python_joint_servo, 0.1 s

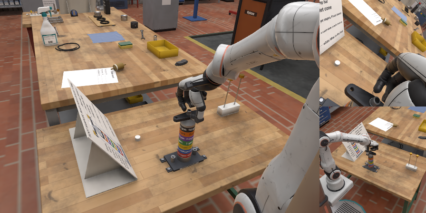R joints 15 -10 132 19 30 -50, 526 -63 226, 0 -3 -100, 99 10 -1, 24, tips 24 35 154, 24 98 156, 9 61 105, -14 57 94, -30 56 84. Torso joints 505. Base. Camera -100 295 725, 78 -30 -55, -34 -94 3
arm.servo_j([0.265, -0.172, 2.296, 0.339, 0.517, -0.874])
arm.gripper.move(0.024)
arm.move_thumb(0.024, 0.035, 0.154)
arm.move_index(0.024, 0.098, 0.156)
arm.move_middle(0.009, 0.061, 0.105)
arm.move_ring(-0.014, 0.057, 0.094)
arm.move_little(-0.030, 0.056, 0.084)
torso.move(0.505)
base.move(0.000, 0.000, 0.000)

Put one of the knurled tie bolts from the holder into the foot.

arm.servo_j([0.266, -0.193, 2.274, 0.288, 0.565, -0.845])
arm.gripper.move(0.023)
arm.move_thumb(0.024, 0.034, 0.154)
arm.move_index(0.023, 0.098, 0.157)
arm.move_middle(0.009, 0.062, 0.105)
arm.move_ring(-0.014, 0.057, 0.093)
arm.move_little(-0.030, 0.055, 0.084)
